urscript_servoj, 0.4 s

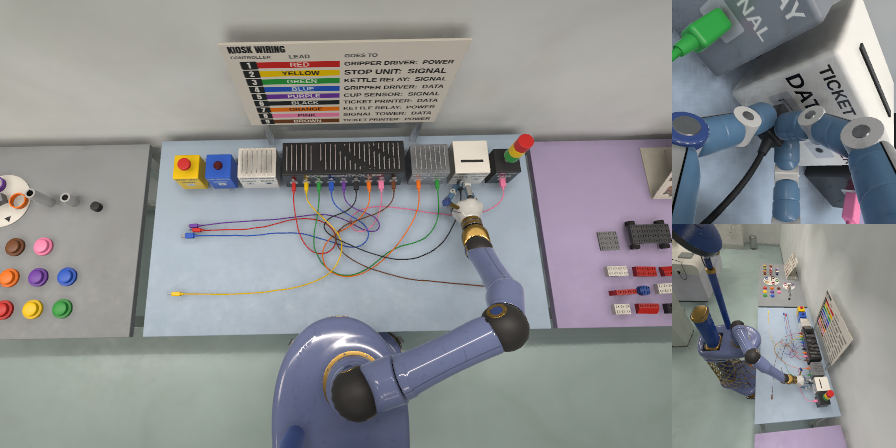R joints 70 72 34 89 -68 -27 69, 625 -365 56, 90 -2 -43, 17 -89 42, 6, tips 0 -14 145, 3 0 140, -12 10 146. Torso joints 591. Base. Camera 189 39 1264, 26 0 -97, -3 -100 0
servoj([1.2294, 1.2555, 0.5875, 1.5592, -1.1933, -0.4683, 1.2015])
rq_move(244)
set_thumb([0.000, -0.014, 0.145])
set_index([0.003, 0.000, 0.140])
set_middle([-0.012, 0.010, 0.146])
set_torso([0.591])
set_base([0.000, 0.000, 0.0000])

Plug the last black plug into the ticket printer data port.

servoj([1.2184, 1.2619, 0.5908, 1.5407, -1.1939, -0.4610, 1.2079])
rq_move(255)
set_thumb([0.000, 0.003, 0.135])
set_index([-0.003, -0.002, 0.136])
set_middle([0.005, -0.010, 0.131])
set_base([0.000, 0.000, 0.0003])
